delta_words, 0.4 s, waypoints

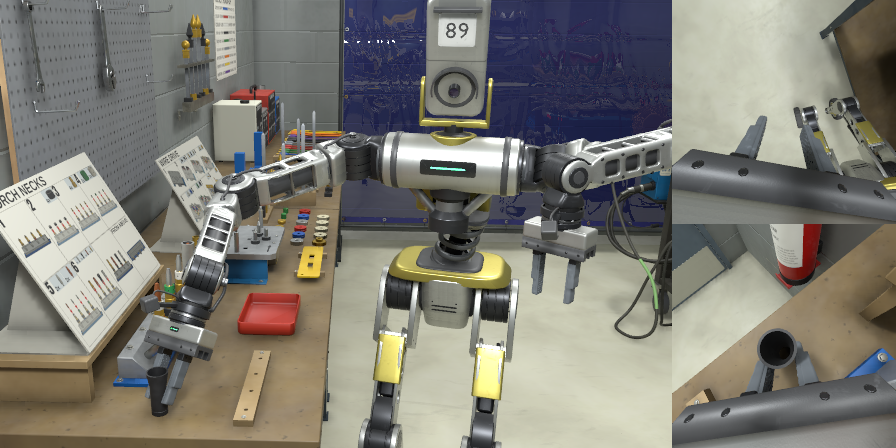R -284 586 958, -28 82 -50, -87 0 49, 26. L 380 436 1054, 0 100 0, -72 0 69, 47. Base. Camera 618, 0 29 96, 100 -1 0

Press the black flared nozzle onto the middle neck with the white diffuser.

R right 9 up 57 away 27 cw 8 close 10 L right 0 B500500500
